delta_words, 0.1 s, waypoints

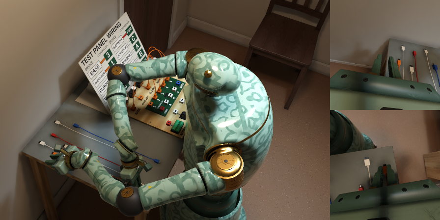R 17 1388 775, 26 91 -34, -39 -22 -90, 12. L -332 1352 865, -75 57 33, 42 3 91, 20. Base. Camera 1433, 7 76 65, 100 -9 0

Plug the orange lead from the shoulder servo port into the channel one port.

R right 5 up 4 away 3 ccw 1 tipleft 8 close 12 L right 5 down 12 away 41 ccw 1 B500500500
